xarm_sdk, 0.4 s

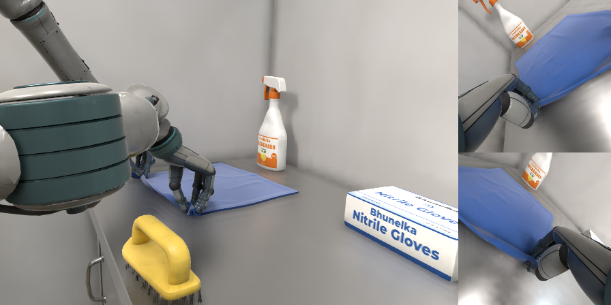R 554 176 17, 0 1 -100, 97 26 0, 5, tips 15 37 123, 21 58 122, 4 55 123, -12 52 120, -28 52 107. L 485 423 16, 0 0 -100, -96 -27 0, 0, tips 18 -49 115, 21 -63 122, 4 -58 121, -12 -59 120, -27 -61 108. Camera 378 -497 276, 35 91 -21, 94 -35 3
right.set_servo_cartesian([554.5, 176.2, 16.5, 179.8, -0.5, 105.1])
right.set_gripper_position(42)
right.move_thumb(15.5, 36.8, 122.9)
right.move_index(21.2, 57.9, 121.6)
right.move_middle(4.3, 54.9, 122.8)
right.move_ring(-12.4, 51.6, 119.5)
right.move_little(-28.0, 52.4, 106.7)
left.set_servo_cartesian([485.2, 423.1, 16.2, 179.8, 0.0, -74.3])
left.set_gripper_position(0)
left.move_thumb(17.9, -49.4, 114.9)
left.move_index(21.0, -62.7, 122.4)
left.move_middle(3.6, -58.0, 120.6)
left.move_ring(-12.3, -58.8, 119.6)
left.move_little(-27.3, -60.5, 107.6)

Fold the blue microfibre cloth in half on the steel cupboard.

right.set_servo_cartesian([554.3, 176.1, 15.2, 180.0, -0.6, 105.0])
right.set_gripper_position(23)
right.move_thumb(15.5, 39.8, 121.9)
right.move_index(21.2, 59.9, 121.9)
right.move_middle(4.2, 55.1, 123.4)
right.move_ring(-12.4, 48.4, 119.4)
right.move_little(-27.9, 50.7, 106.1)
left.set_servo_cartesian([485.6, 423.3, 15.0, 179.7, 0.0, -74.3])
left.move_thumb(18.8, -63.4, 108.1)
left.move_index(19.9, -44.8, 117.4)
left.move_middle(4.8, -51.8, 118.7)
left.move_ring(-12.3, -56.0, 119.6)
left.move_little(-27.2, -57.8, 107.6)
